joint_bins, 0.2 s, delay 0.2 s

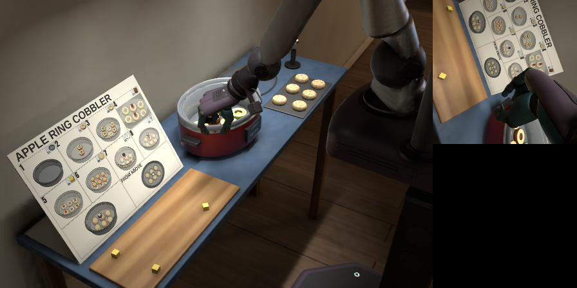R joints -46 27 -15 130 13 -15 -21, 423 200 184, 15 -20 -97, 80 61 0, 15, tips 15 26 125, 15 68 125, 7 43 74, -10 40 66, -21 39 59. Torso joints 779. Base. Camera -172 1027 890, 47 -66 -59, -82 -57 -2

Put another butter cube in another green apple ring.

125 149 138 120 128 113 132 38 128 128 128 128 128 128 128 128 128 128 128 128 128 128 128 128 128 128 128
